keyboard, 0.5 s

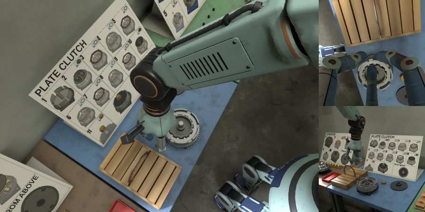R -40 580 162, -6 98 -20, -27 18 95, 20, tips 0 -18 147, 16 9 147, -16 9 146. Base. Camera 747, -5 91 41, 100 6 0

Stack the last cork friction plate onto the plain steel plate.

> a35 f1 s32 i6 q19
